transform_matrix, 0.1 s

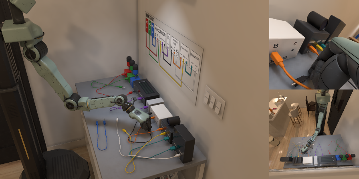R 687 -381 815, 30 -18 -94, 45 -84 31, 0, tips 27 53 97, 23 59 149, 8 53 90, -13 48 80. Base. Camera 211 -1566 1894, 26 81 -52, 95 -32 -1
matrix: 0.839 0.455 0.300 0.687 0.518 -0.836 -0.183 -0.381 0.167 0.308 -0.936 0.815; gripper: 0.000; thumb: 0.027 0.053 0.097; index: 0.023 0.059 0.149; middle: 0.008 0.053 0.090; ring: -0.013 0.048 0.080
base: 0.000 0.000 0.000

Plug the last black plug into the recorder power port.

matrix: 0.839 0.454 0.299 0.685 0.518 -0.836 -0.182 -0.381 0.167 0.308 -0.937 0.815; thumb: 0.028 0.053 0.097; index: 0.023 0.058 0.149
